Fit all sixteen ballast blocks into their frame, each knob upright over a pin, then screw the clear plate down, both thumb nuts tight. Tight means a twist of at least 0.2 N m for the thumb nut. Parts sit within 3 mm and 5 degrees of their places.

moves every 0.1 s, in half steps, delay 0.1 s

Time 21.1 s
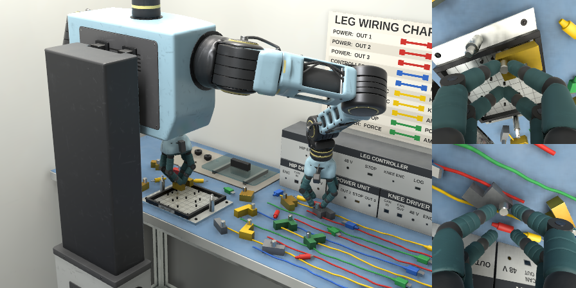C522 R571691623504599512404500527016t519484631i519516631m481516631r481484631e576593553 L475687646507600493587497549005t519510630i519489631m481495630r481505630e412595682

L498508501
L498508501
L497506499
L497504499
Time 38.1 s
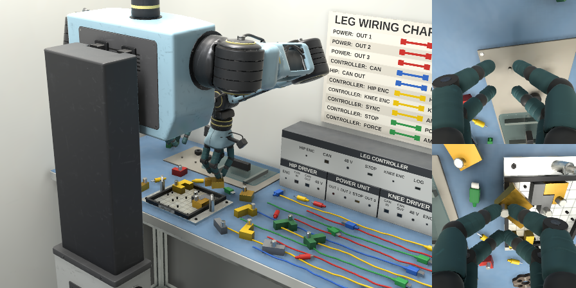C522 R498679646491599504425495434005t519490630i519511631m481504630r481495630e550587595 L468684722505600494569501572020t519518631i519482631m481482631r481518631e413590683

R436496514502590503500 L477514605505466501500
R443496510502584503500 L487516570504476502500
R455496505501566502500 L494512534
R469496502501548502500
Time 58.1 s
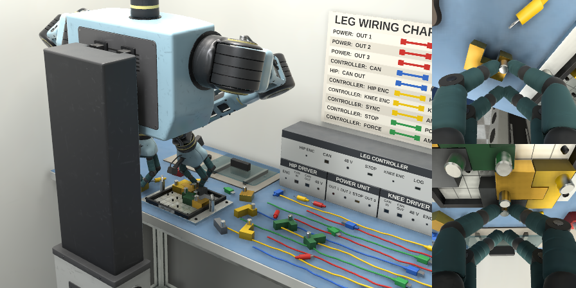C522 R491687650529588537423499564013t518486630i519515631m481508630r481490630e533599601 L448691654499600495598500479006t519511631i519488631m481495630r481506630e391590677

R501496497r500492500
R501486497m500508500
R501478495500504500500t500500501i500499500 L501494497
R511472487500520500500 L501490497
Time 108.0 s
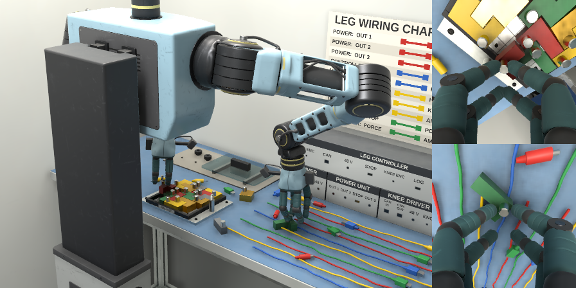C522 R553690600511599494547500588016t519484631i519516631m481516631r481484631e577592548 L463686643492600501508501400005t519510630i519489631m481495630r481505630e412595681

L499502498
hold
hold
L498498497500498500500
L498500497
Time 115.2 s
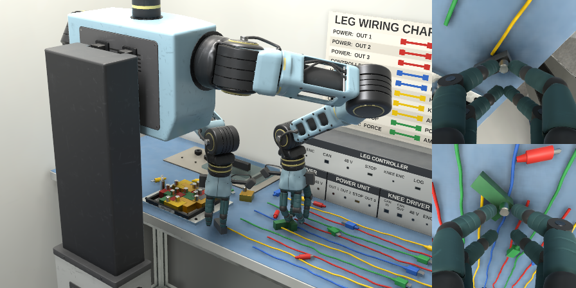C522 R553690600511599494547500588016t519484631i519516631m481516631r481484631e577592548 L501691594495600501490500401009t519512631i519487631m481493631r481507631e463615654

Lt500481491i500527486m500524485r500477485
Lt500477487i500534479m500530479r500470479
hold
hold
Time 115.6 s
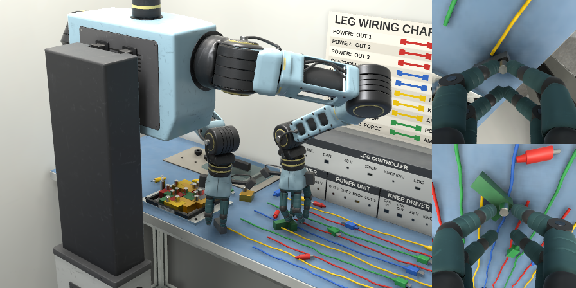C522 R553690600511599494547500588016t519484631i519516631m481516631r481484631e577592548 L501691594495600501490501401005t519509630i519488631m481495630r481505630e463615654

Lt500479489
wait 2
L498496501
L498492501
L497482502500496500500
L493468504500488500500
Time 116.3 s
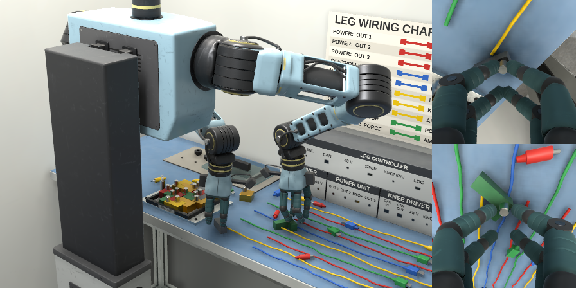C522 R553690600511599494547500588016t519484631i519516631m481516631r481484631e577592548 L501690594495600501490500400005t519509630i519488631m481495630r481505630e463614654

L484448512500466500500
L476432518500442500500
L470436529501418502500
L469452534502402503500
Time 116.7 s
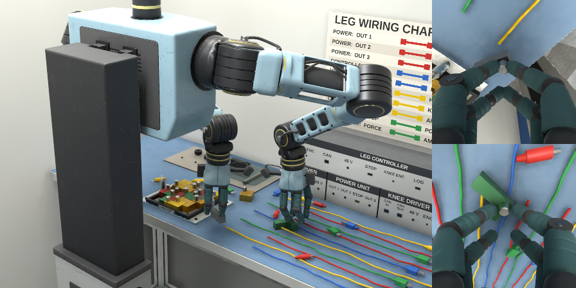C522 R553690600511599494547500588016t519484631i519516631m481516631r481484631e577592548 L498680597495600499521500402005t519509630i519488631m481495630r481505630e459613660

L469474539502394503500
L470490540502392503500i500534478
L471498542499394503500
L472500544499394503500
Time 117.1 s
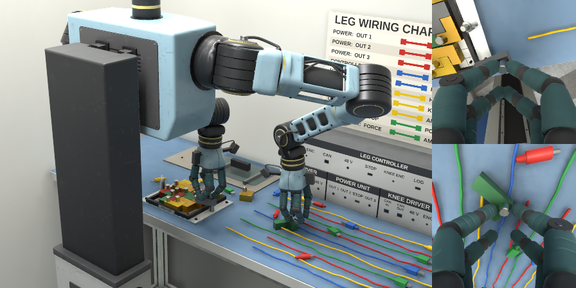C522 R553690600511599494547500588016t519484631i519516631m481516631r481484631e577592548 L494676603495600496572501430005t519509630i519488631m481495630r481505630e448616666

L474498547499394503500
L475500549499392503500
L476500551501392502500
L475500553501392502500
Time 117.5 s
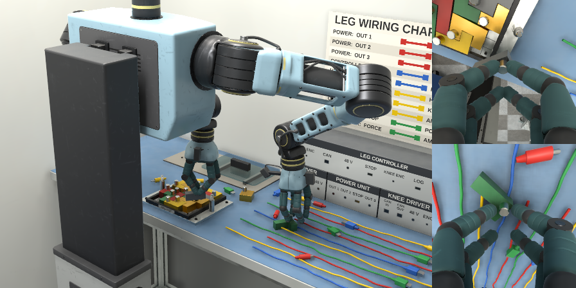C522 R553690600511599494547500588016t519484631i519516631m481516631r481484631e577592548 L490676612498600492599502490005t519509630i519488631m481495630r481505630e434618669

L475500556500394500500
L474498559498394501500
L473498562498394501500
L472500564498394501500
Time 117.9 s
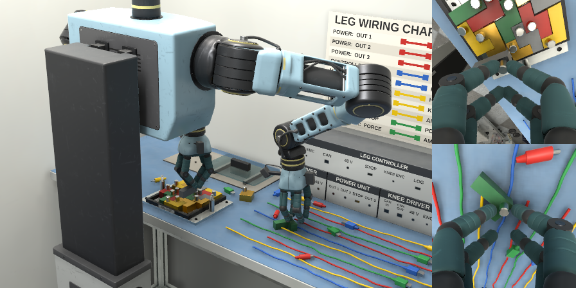C522 R553690600511599494547500588016t519484631i519516631m481516631r481484631e577592548 L485676624503600491579503561005t519509630i519488631m481495630r481505630e420619670

L471500565500394500500
L469500566500392500500
L464498567500392500500
L463500568499394498500
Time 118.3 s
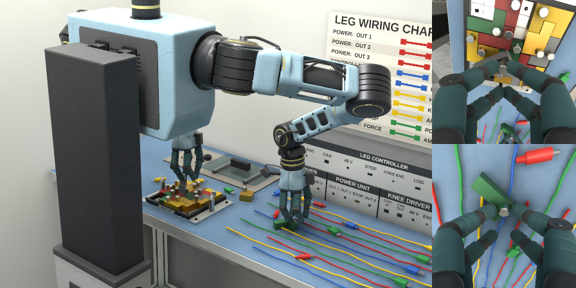C522 R553690600511599494547500588016t519484631i519516631m481516631r481484631e577592548 L481676634508600494532503595005t519509630i519488631m481495630r481505630e406617670

L462502563499400498500
L464506558500410500500
L473510541500434500500
L483514526502458499500
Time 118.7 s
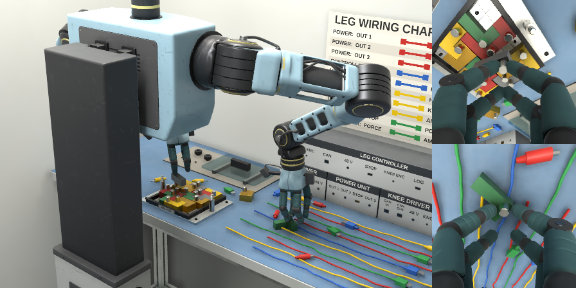C522 R553690600511599494547500588016t519484631i519516631m481516631r481484631e577592548 L475677646511599499473504596005t519509630i519488631m481495630r481505630e396614668

L491512512502480499500
hold
hold
hold
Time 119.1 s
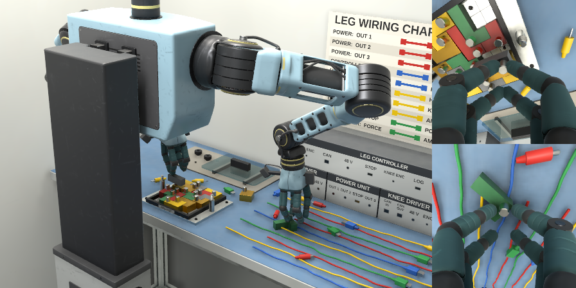C522 R553690600511599494547500588016t519484631i519516631m481516631r481484631e577592548 L473679649511599501460504592005t519509630i519488631m481495630r481505630e394614668

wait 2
L501498497
L501498495
hold
Lt500480490i500535477
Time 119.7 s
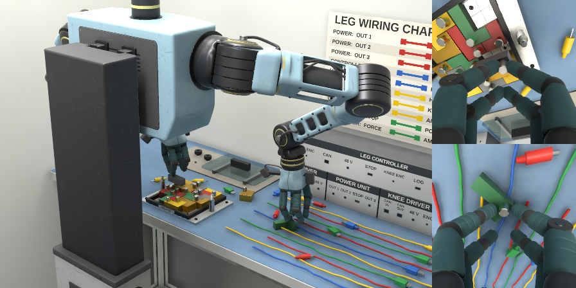C522 R553690600511599494547500588016t519484631i519516631m481516631r481484631e577592548 L474679648511599501460504592005t519509630i519488631m481495630r481505630e394614668

L499498498
hold
hold
R499500498t500505500i500494500m500495500r500505500 L496500500497494499500
R499502498500502500500 L495504503495492496500
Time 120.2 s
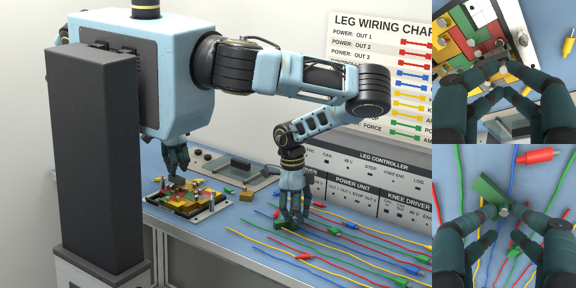C522 R553690600511599494547500588016t519484631i519516631m481516631r481484631e577592548 L474679648511599501460504592005t519510630i519489631m481495630r481505630e394614668

Rt500505500i500494500m500495500r500505500 L497514502495492496500
Rt500501500i500499500m500495500r500505500 L497520499e498498501
Rm500495500r500505500 L498518497
Rm500495500r500505500 L499514498
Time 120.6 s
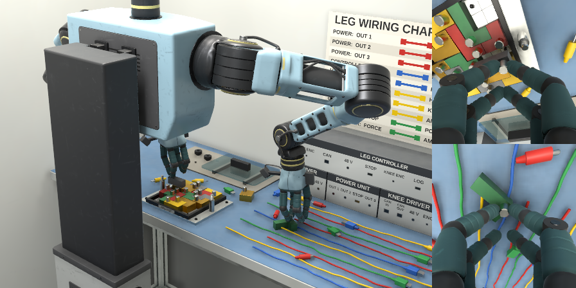C522 R553691600511599494548500588009t518488631i519513632m481509631r481491631e577592548 L473682648513599499456507590005t519510630i519489631m481495630r481505630e393614667

Ri500499499m500495500r500505500
Rt500509496i500485493m500488494r500511494
Rt500518492i500473486m500477486r500522486
Rt500523487i500466478m500469477r500530478
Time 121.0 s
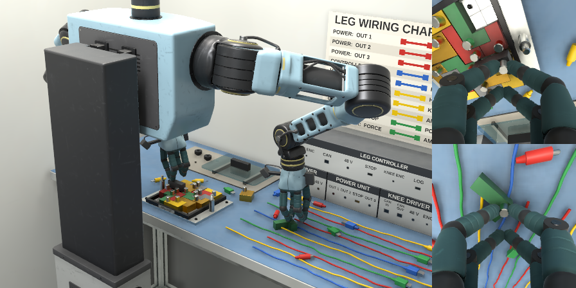C522 R553691600511599494548500588005t518489631i519511631m481505630r481495630e577592549 L473683649513599499456507590005t519510630i519489631m481495630r481505630e393614667

Ri500467479
Rt500517492i500474486m500478486r500522486
Rt500510496i500482492m500486492r500514493
Ri500483493m500487493r500513493 L498500497502502499500
L498504497
L499508498
L499506498
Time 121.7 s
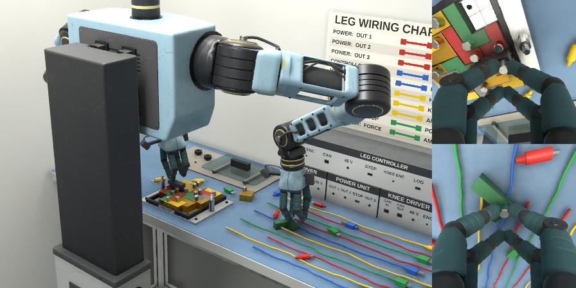C522 R553691600511599494548500588006t518489631i519511631m481506630r481495630e577592549 L473684648513599499457506590005t519510630i519489631m481495630r481505630e393614667

hold
L499500498
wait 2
L501502497
L501508497
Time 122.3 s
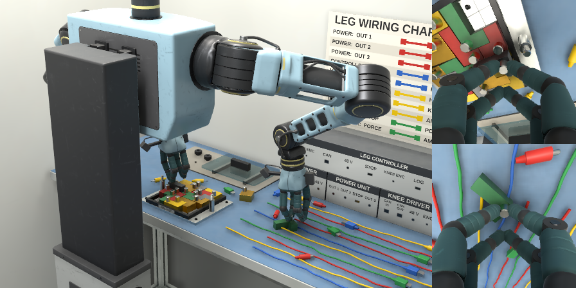C522 R553691600511599494548500588006t518489631i519511631m481506630r481495630e577592549 L473685648513599499457506590005t519510630i519489631m481495630r481505630e393614667

L501510497
L499510498
L499510498
L497510499
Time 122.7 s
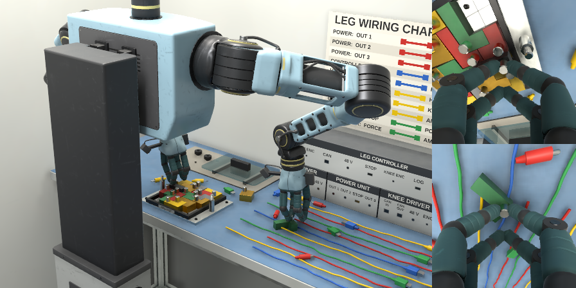C522 R553691600511599494548500588006t518489631i519511631m481506630r481495630e577592549 L473687648513599499457506590005t519510630i519489631m481495630r481505630e394615666

L497508499
L499506498
L499504498
hold
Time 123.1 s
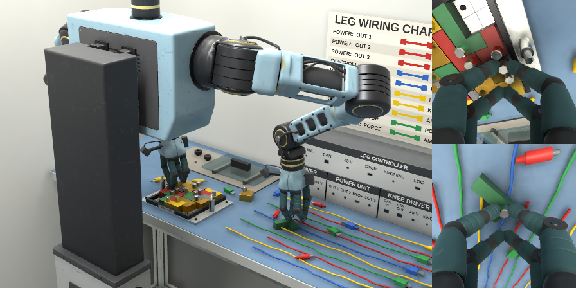C522 R553691600511599494548500588006t518489631i519511631m481506630r481495630e577592549 L473689648513599499457506590005t519510630i519489631m481495630r481505630e394616666

hold
hold
R499496498 L499500498t500490496i500519491m500516492r500485492
R499494498 Lt500499500i500499500m500499500r500499500
R499490498 Lt500502500i500498500m500498500r500502500
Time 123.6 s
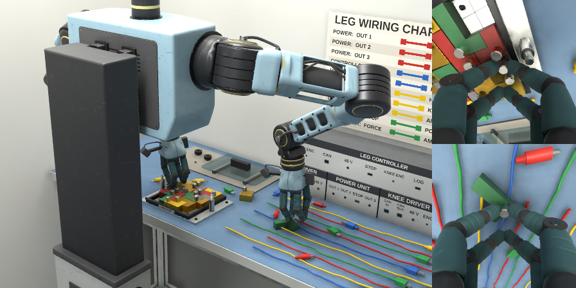C522 R553690600511599494548500588006t518489631i519511631m481506630r481495630e577592548 L473689648513599499457506590008t519511631i519487631m481493630r481506630e394616666

R497486499 Lt500504500i500496500m500496500r500504500
R493478500500506500500 L499498498t500507500i500494500m500492500r500509500
R483466498500516500500 L499496498t500507500i500493500m500491501r500509501
R464444498500536500500 L499484498t500504500i500496500r500508501
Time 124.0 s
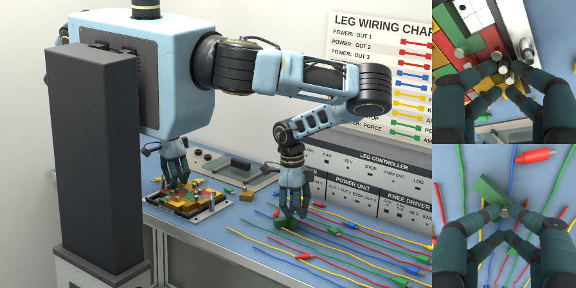C522 R552687600511599493551500586006t518489631i519511631m481506630r481495630e578590548 L473689648513599499457506590019t519517631i519482631m481487630r481513630e394616666

R442428499501556502500t500513495i500479490m500483491r500516491 L502470499t500501500i500500499
R424426500501574502500t500515493i500476487m500480488r500519488 L519446501501506502500i500502500m500498500r500503500
R413436501499584503500t500517491i500473484m500477485r500522486 L545430502500510504500
R408458504500588504500t500519490i500470482m500474483r500525484 L588438505501520509500m500499500r500501500
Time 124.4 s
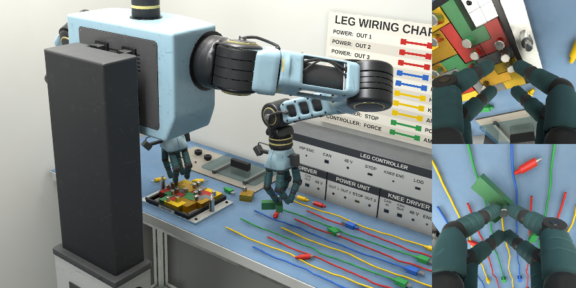C522 R538674600506599490585500553005t518490631i519511631m481505630r481495630e578589549 L478679649512599499461506592020t519518631i519482631m481483631r481517631e397615668

R406478505500590504500t500521488i500468479m500472480r500527481 L624456507503528512500
R406492505502592503500t500522488i500467478m500471479r500529480e484526544 L647476508504532514500
R405498506501592502500 L649488507504532514500
R404498509503592501500 L619494503504526511500
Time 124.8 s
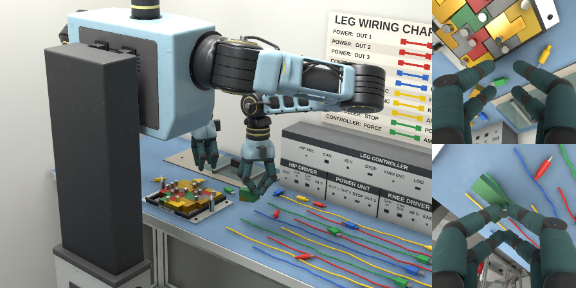C522 R521672602499599489600501499004t518490630i519511631m481505630r481495630e575594557 L504675650502600499479502598020t519518631i519482631m481483631r481518631e424621669

R402498510504592502500 L582498502504520507500
R400498511504592502500 L541498499
R401498513503592501500
R403498516503592501500
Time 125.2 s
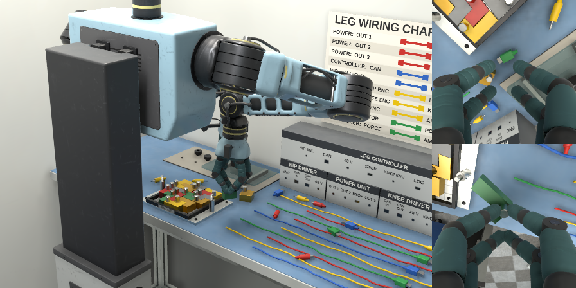C522 R504672605494600493583501445004t518490630i519511631m481505630r481495630e569602565 L512675650500600500485500599020t519518631i519482631m481483631r481518631e437620667

R405500520504590500500
R406500522504590500500
R411502521504590500500
R417514520503586501500
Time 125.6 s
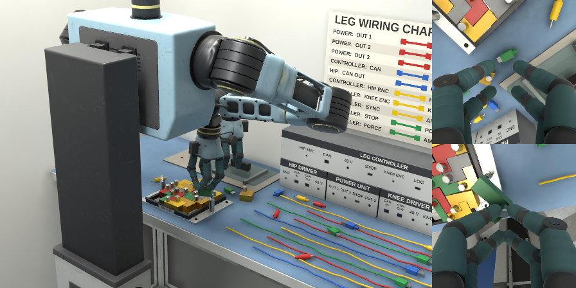C522 R489673609492600498547502412004t518490630i519511631m481505630r481495630e560612573 L512675650500600500485500599020t519518631i519482631m481483631r481518631e437620667

R427526517502576499500
R445532513502556499500
R467532507502536499500
R485520502
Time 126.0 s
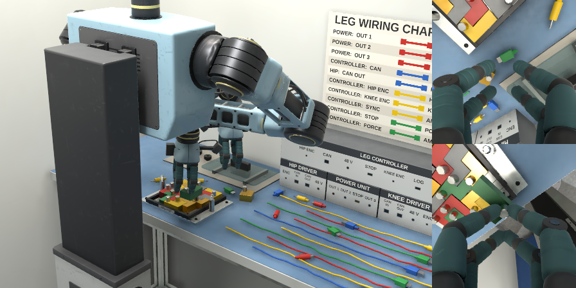C522 R478679612493600501509502400004t518490630i519511631m481505630r481495630e550620576 L511675650500600500485500599020t519518631i519482631m481483631r481518631e437620667

hold
hold
hold
R499500498502500499500
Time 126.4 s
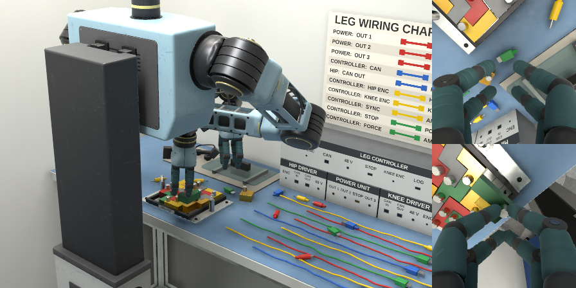C522 R478679612492600502508503400004t518490630i519511631m481505630r481495630e550620576 L512675650500600500485500599020t519518631i519482631m481483631r481518631e437620667

hold
hold
R501500495498500501500
R503504494495500503500
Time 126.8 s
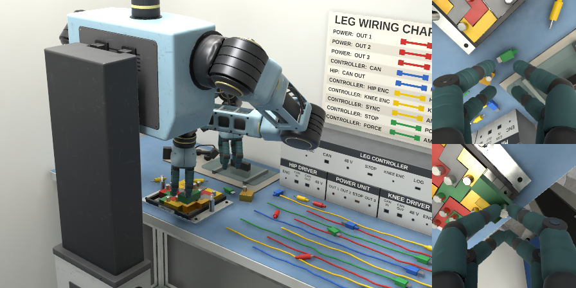C522 R478679612493600502508503400004t518490630i519511631m481505630r481495630e550621576 L511675650500600500485500599020t519518631i519482631m481483631r481518631e437620667

R503512494
R502520496
R501518497499498498500
R499514498
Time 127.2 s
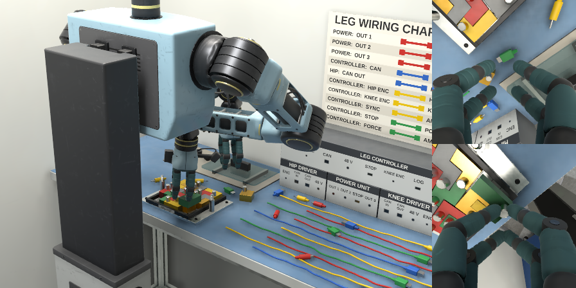C522 R479683611492600500509500400004t518490630i519511631m481505630r481495630e550621575 L511675650500600500485500599020t519518631i519482631m481483631r481518631e437620667

R499512498
R499512498
hold
hold
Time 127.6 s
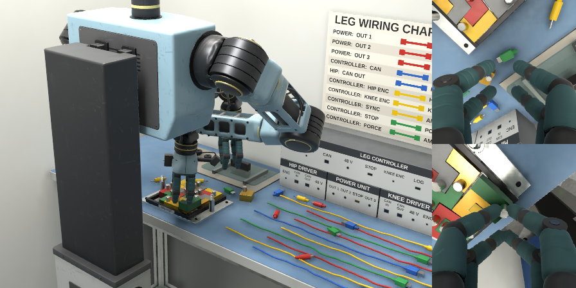C522 R479685611492600499509500400004t518490630i519511631m481505630r481495630e549622575 L511675650500600500485500599020t519518631i519482631m481483631r481518631e437620667

hold
R497502499503502501500
R497504502
R497506502
R498504501500502500500
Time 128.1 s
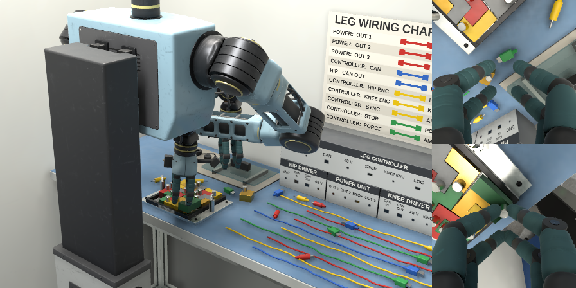C522 R478686612492600500508501400004t518490630i519511631m481505630r481495630e549622575 L511675650500600500485500599020t519518631i519482631m481483631r481518631e437620667

hold
hold
hold
hold
R501498497500498500500
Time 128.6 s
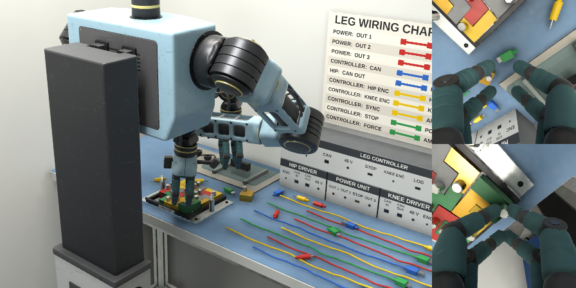C522 R478686612491600500507501400004t518490630i519511631m481505630r481495630e549622575 L511675650500600500485500599020t519518631i519482631m481483631r481518631e437620667

R502502499
R502506499
R501506497
hold
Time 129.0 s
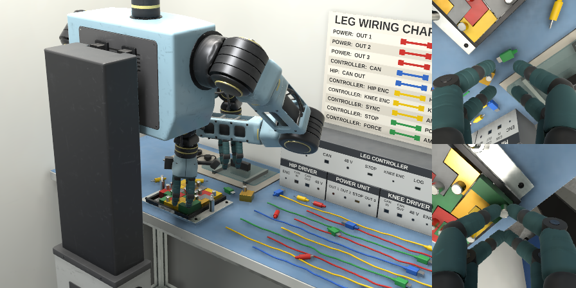C522 R478687612491600500508501400004t518490630i519511631m481505630r481495630e549623574 L511675650500600500485500599020t519518631i519482631m481483631r481518631e437620667

hold
hold
R497498499502500499500
hold
R497502499
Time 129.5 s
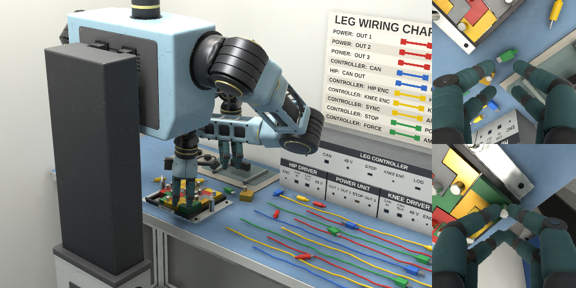C522 R478687612492600500508501400004t518490630i519511631m481505630r481495630e549623574 L511675650500600500485500599020t519518631i519482631m481483631r481518631e437620667

R499504498
R499506498
R499506498
R499504498
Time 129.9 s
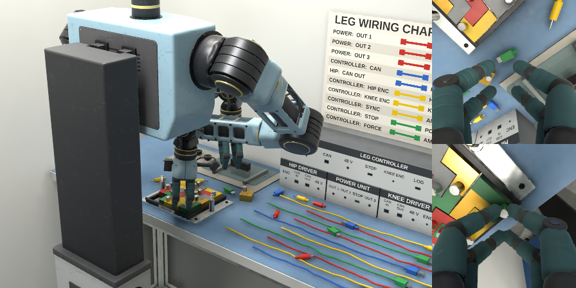C522 R478688612492600500508501400004t518490630i519511631m481505630r481495630e548623574 L511675650500600500485500599020t519518631i519482631m481483631r481518631e437620667

R499502498
hold
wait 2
Rt500511495i500481491m500484491r500516491 L512502493501502495500t500498500i500504499m500503499r500497499
Rt500501500i500501500m500501500r500501500 L527510487502504487500t500494498i500510497m500510497r500491497
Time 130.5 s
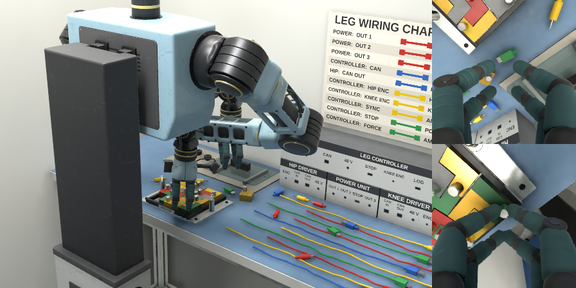C522 R478689612492600500508501400004t518490630i519511631m481505630r481495630e548623574 L512675650501600500485500599020t519518631i519482631m481483631r481518631e437620667

Rt500498500i500502500m500502500r500498500 L550530478503506477500t500498500i500504499m500504499r500496499
Rt500496500i500504500m500504500r500496500 L565550472504508467500t500494498i500509497m500509497r500491497
Rt500493500i500506500m500509500r500490500 L563554473504508467500t500502502i500496502m500496502r500504502
R499498498t500493500i500506499m500509500 L547544478504506475500t500502501i500495502m500495502
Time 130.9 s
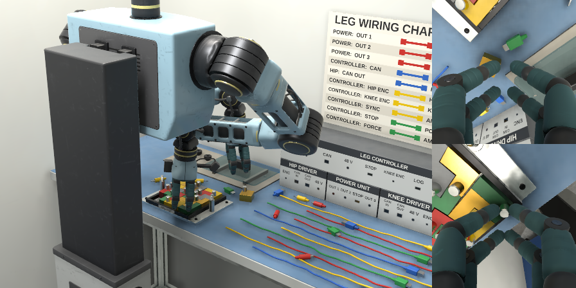C522 R478689612492600500508501400012t519486631i519514632m481509630r481492630e548623574 L521681647515599502489500599007t519513630i519490629m481490629r481510629e439623663

R499488498t500497500i500503500r500492501 L527526487503504485500
R502476496 L510510494
R514456488m500502500
R529440474501498497500
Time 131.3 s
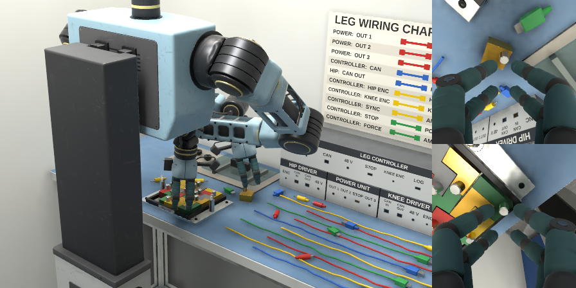C522 R479685611492600501508501400020t519482631i519518631m481517631r481483631e550622574 L526686645523597502491500600015t519516631i519484631m481484631r481516631e439625661

R554438453499498494500r500499500
R576448436499498491500
R590468423498496489500
R590484423498496489500
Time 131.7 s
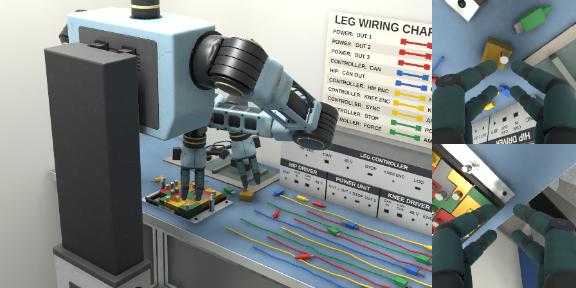C522 R489676604495600501509502400020t519482631i519518631m481518631r481482631e561616566 L526686645523597502491500600016t519516631i519484631m481484631r481516631e439625661

R571496439
R549500456499498494500
R524500477
R508500491
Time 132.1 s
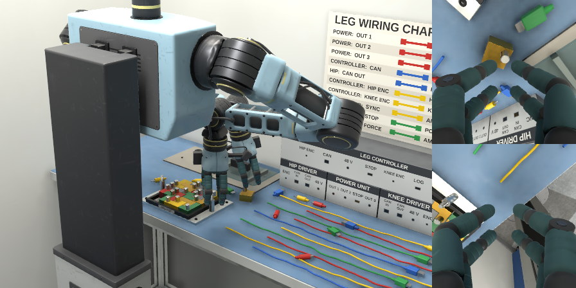C522 R501675593499600501511501401020t519482631i519518631m481518631r481482631e568612555 L526686645523597502491500600016t519516631i519484631m481484631r481516631e439625661

R501500497
hold
hold
L499510498
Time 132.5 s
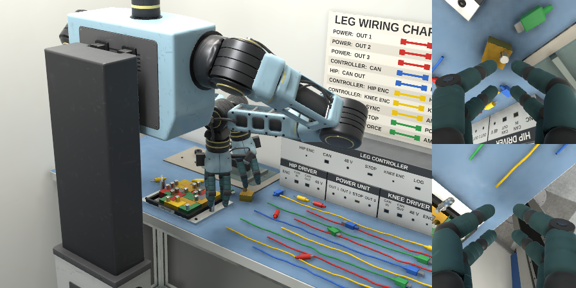C522 R502675593500600501512501401020t519482631i519518631m481518631r481482631e568612555 L526686645523597502491500600016t519516631i519484631m481484631r481516631e439625661

L499520498500498500500
L497524499
L497520499
L497512499
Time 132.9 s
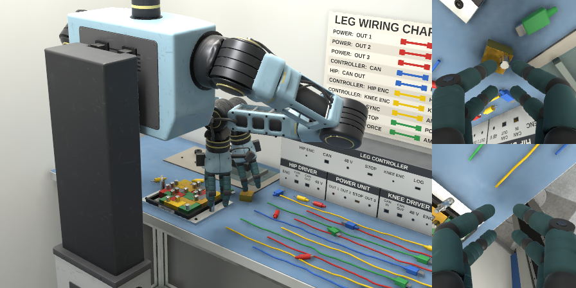C522 R502675593500600501512501401020t519482631i519518631m481518631r481482631e568612555 L526690645523597503490500600016t519516631i519484631m481484631r481516631e439626660

hold
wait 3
L499502498499502498500t500495500i500505500m500505500r500495500
hold
L498502501t500495500i500505500m500505500r500495500
